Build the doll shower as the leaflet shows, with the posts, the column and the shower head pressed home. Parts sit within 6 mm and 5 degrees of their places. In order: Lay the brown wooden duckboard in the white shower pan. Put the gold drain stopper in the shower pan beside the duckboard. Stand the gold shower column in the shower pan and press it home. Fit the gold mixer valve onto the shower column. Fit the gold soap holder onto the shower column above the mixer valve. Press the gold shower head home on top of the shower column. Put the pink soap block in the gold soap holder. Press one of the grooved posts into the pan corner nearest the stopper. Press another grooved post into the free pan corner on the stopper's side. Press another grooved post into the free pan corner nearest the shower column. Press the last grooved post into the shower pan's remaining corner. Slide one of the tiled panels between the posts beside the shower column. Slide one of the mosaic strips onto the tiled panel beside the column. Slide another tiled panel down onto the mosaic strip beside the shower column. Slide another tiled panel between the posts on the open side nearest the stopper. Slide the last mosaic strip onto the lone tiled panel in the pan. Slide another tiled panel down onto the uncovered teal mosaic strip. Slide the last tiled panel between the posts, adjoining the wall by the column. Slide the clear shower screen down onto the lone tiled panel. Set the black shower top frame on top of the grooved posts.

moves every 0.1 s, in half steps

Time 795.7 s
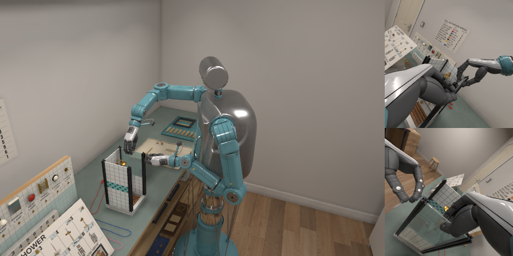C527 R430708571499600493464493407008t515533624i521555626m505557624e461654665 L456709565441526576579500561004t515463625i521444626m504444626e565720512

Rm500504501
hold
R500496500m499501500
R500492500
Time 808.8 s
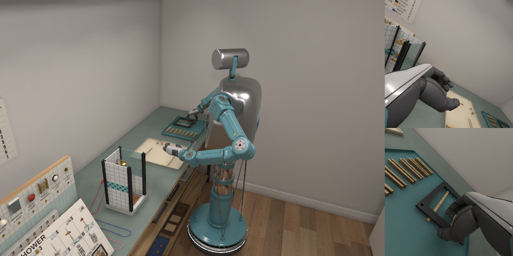C527 R515774808500600500406500534040t515519624i521574625m505574625e583673785 L484713601494526596600500506031t515476625i521430626m504430626e572672533

R499510502
R500510500
R500508500
R500508500
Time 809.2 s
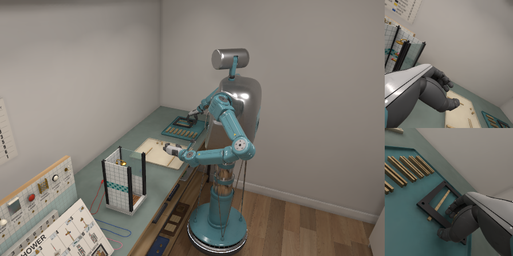C527 R514776808500600500406500534040t515519624i521574625m505574625e582674784 L484713601494526596600500506031t515476625i521430626m504430626e572672533

R500508500
R500510500
R500508500
R500506500
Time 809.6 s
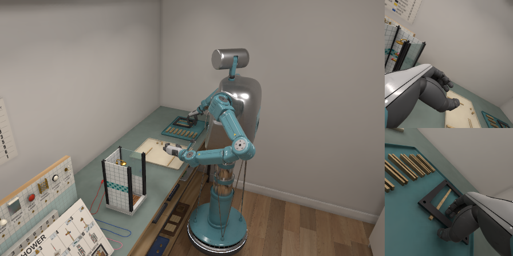C527 R515777808500600500406500533040t515519624i521574625m505574625e582675784 L484713601494526596600500506031t515476625i521430626m504430626e572672533

hold
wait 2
Rt500504500i500496500m500495500
hold
Rt500504500i500496500
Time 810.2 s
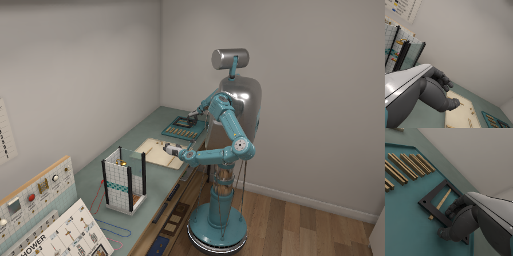C527 R514778808500600500406500534034t515522624i521572625m505571625e581676784 L484713601494526596600500506031t515476625i521430626m504430626e572672533

Rt500503500i500496500m500495500
Rt500503500i500496500m500495500
Rt500503500i500496500
Rt500503500i500496500m500495500
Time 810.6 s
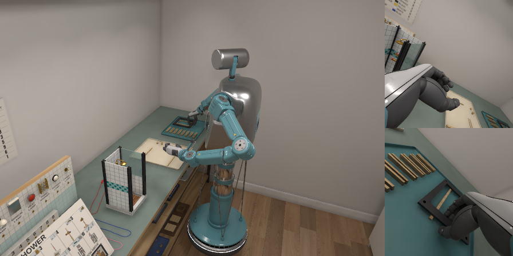C527 R514778808500600500406500534026t516525624i521567625m505565625e581676784 L484713601494526596600500506031t515476625i521430626m504430626e572672533

Rt500503500i500496500m500495500
Rt499503500i500496500
Rt499504500i500496500m500495500
Ri501496500m499495500
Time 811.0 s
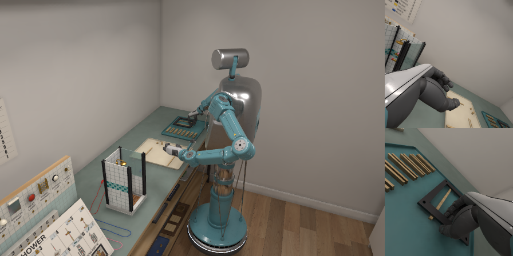C527 R514778808500600500406500534018t515528624i521563625m505561625e581676784 L484713601494526596600500506031t515476625i521430626m504430626e572672533

Rt500499500i501496500m499500500
Ri500495500
Ri500495500
Rt501506499i499498499m501497499
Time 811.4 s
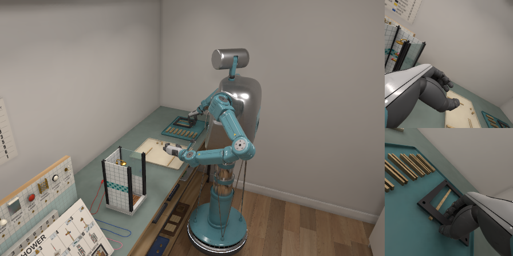C527 R514778808500600500406500533018t515527624i521559626m504560626e581676784 L484713601494526596600500506031t515476625i521430626m504430626e572672533

Rt501516496i499494497m501494498
Rt502525493i499489495m501491497
Rt502524492i499487495m500492497
Ri500486494m500491496
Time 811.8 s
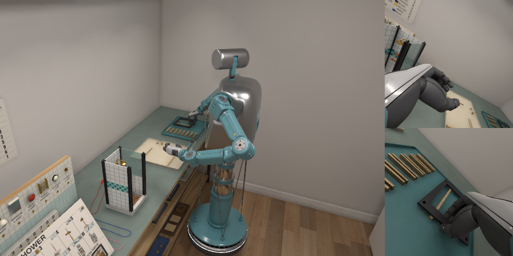C527 R515778808500600500406500534013t515530624i521559625m505559625e581676784 L484713601494526596600500506031t515476625i521430626m504430626e572672533

hold
hold
R500496500
R500494500
R500490500
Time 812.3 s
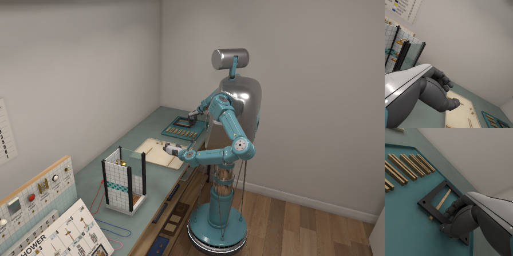C527 R514777808500600500406500534013t515530624i522558625m504559625e582675784 L484713601494526596600500506031t515476625i521430626m504430626e572672533

R500486500
R500482500
R500482500
R500480500
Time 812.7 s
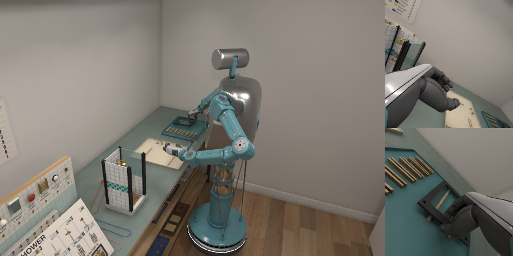C527 R514774808500600500406500534013t515530624i522558625m504559625e583673785 L484713601494526596600500506031t515476625i521430626m504430626e572672533

R502480501
R500484500
R500488500
R500492500
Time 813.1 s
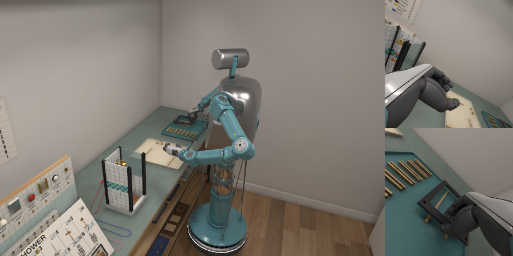C527 R515771808500600500406500534013t515530624i522558625m504559625e585670786 L484713601494526596600500506031t515476625i521430626m504430626e572672533

hold
hold
hold
R498496499
R499490497
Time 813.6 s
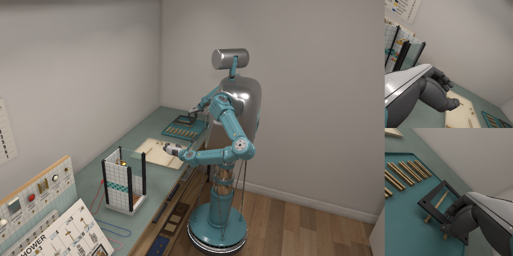C527 R515770808500600500406500533013t515530624i522558625m504559625e585670786 L484713601494526596600500506031t515476625i521430626m504430626e572672533

R499482497
R499478497
R497470496
R496462494499498502500
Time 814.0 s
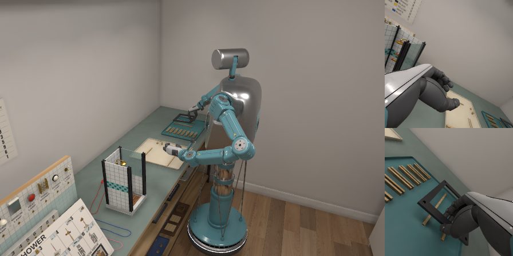C527 R514765807500600500406500534013t515530624i522558625m504559625e587667787 L484713601494526596600500506031t515476625i521430626m504430626e572672533

R495458488
R492456480500496500500
R488456470500492500500
R482456460500490500500
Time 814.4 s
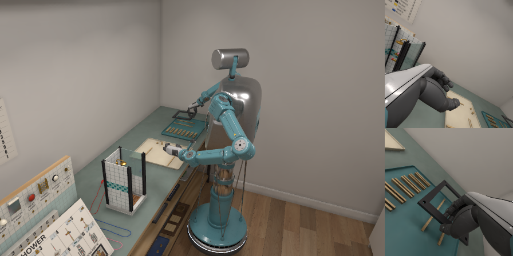C527 R512756803500600500405500530013t515530624i522558625m504559625e591662788 L484713601494526596600500506031t515476625i521430626m504430626e572672533

R478458449500486500500
R473458442499484502500
R472458435499482502500
R470460430500480500500
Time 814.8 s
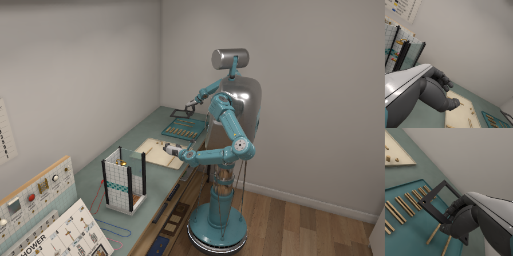C527 R507747791499600500402499520013t515530624i522558625m504559625e592660788 L484713601494526596600500506031t515476625i521430626m504430626e572672533

R468460429500480500500e487490503
R468460429499480502500
R469460431499480502500
R470462430499480502500i498486495m500490495
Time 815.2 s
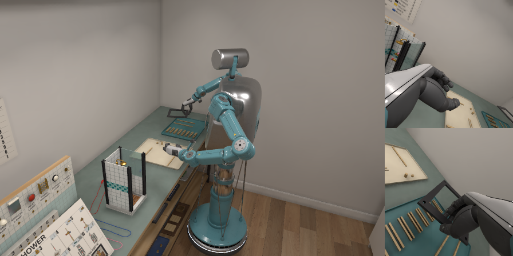C527 R500739776499600500400499505013t515530624i522558625m504559625e589658788 L484713601494526596600500506031t515476625i521430626m504430626e572672533

R468462429499480502500
R467460430500480500500
R467460430500480500500
R469460431499480502500
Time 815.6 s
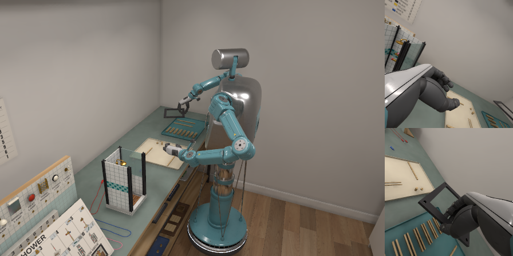C527 R494730761499600500401499490013t515531624i521559625m503559625e583659788 L484713601494526596600500506031t515476625i521430626m504430626e572672533

R470460430499480502500
R467460430499480502500e453496497
R467460430499480502500
R467458430499480502500
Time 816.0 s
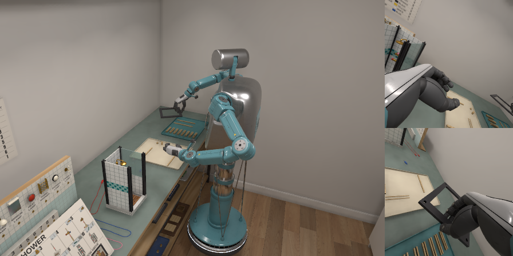C527 R487722746498600499403497475013t515531624i521559625m503559625e573659788 L484713601494526596600500506031t515476625i521430626m504430626e572672533

R467458430500480500500
R467460430502480501500
R467460430501480503500
R468460429499480502500
